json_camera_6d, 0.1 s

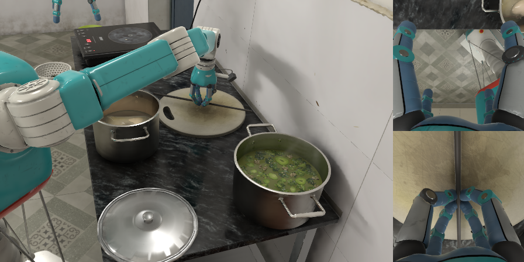R 18 -95 1221, -6 81 59, -88 24 -42, 7, tips 0 -10 122, 10 0 122, 0 10 122, -10 0 122. L -327 -325 1021, -5 81 58, 89 30 -34, 126, tips 0 73 123, 73 0 123, 0 -73 123, -73 0 123. Camera 673, 5 -81 -58
{"right": {"position": [0.018, -0.095, 1.221], "rotation": [0.478, 0.539, -0.694, -0.877, 0.242, -0.416], "gripper": 0.007, "thumb": [0.000, -0.010, 0.122], "index": [0.010, 0.000, 0.122], "middle": [0.000, 0.010, 0.122], "ring": [-0.010, 0.000, 0.122]}, "left": {"position": [-0.327, -0.325, 1.021], "rotation": [0.451, -0.501, 0.739, 0.891, 0.302, -0.339], "gripper": 0.126, "thumb": [0.000, 0.073, 0.123], "index": [0.073, 0.000, 0.123], "middle": [0.000, -0.073, 0.123], "ring": [-0.073, 0.000, 0.123]}}

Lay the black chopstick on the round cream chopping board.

{"right": {"position": [0.018, -0.094, 1.222], "rotation": [0.479, 0.539, -0.693, -0.876, 0.245, -0.415], "gripper": 0.000, "thumb": [0.000, 0.001, 0.115], "index": [-0.007, 0.000, 0.112], "middle": [0.000, -0.007, 0.111], "ring": [0.008, 0.000, 0.111]}, "left": {"position": [-0.327, -0.325, 1.021], "rotation": [0.451, -0.502, 0.738, 0.891, 0.302, -0.339], "gripper": 0.126, "thumb": [0.000, 0.073, 0.123], "index": [0.073, 0.000, 0.123], "middle": [0.000, -0.073, 0.123], "ring": [-0.073, 0.000, 0.123]}}
